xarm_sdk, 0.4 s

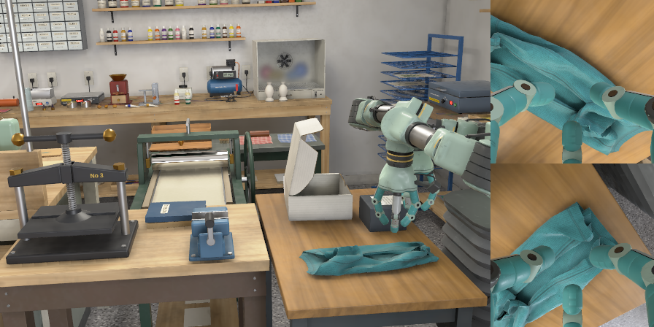R 337 -28 123, 0 11 -99, -36 93 10, 34, tips 0 -25 147, 22 13 147, -21 13 147. L 432 95 130, 1 -6 -100, 33 94 -6, 34, tips 0 25 146, 22 -13 147, -22 -13 146. Base. Camera 860 1265 622, -6 -96 -27, -100 7 -3
right.set_servo_cartesian([336.6, -27.6, 122.6, 174.1, 2.0, -159.0])
right.set_gripper_position(204)
right.move_thumb(0.0, -25.1, 146.6)
right.move_index(21.9, 12.6, 146.5)
right.move_middle(-21.5, 12.7, 146.6)
left.set_servo_cartesian([432.0, 95.3, 129.9, -176.8, 1.5, 160.6])
left.set_gripper_position(205)
left.move_thumb(0.0, 25.3, 146.4)
left.move_index(21.6, -12.8, 146.6)
left.move_middle(-21.5, -12.6, 146.3)
base.move(0.0, 0.0, 0.0)

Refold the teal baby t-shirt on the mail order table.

right.set_servo_cartesian([341.0, -39.8, 128.8, 175.3, 1.5, -163.4])
right.set_gripper_position(207)
right.move_thumb(0.0, -25.2, 146.6)
right.move_index(22.0, 12.6, 146.5)
right.move_middle(-22.1, 12.6, 146.5)
left.set_servo_cartesian([369.8, 101.4, 131.2, -176.0, 1.2, 164.0])
left.set_gripper_position(204)
left.move_thumb(0.0, 25.4, 146.4)
left.move_index(21.4, -12.8, 145.9)
left.move_middle(-21.7, -12.6, 146.3)
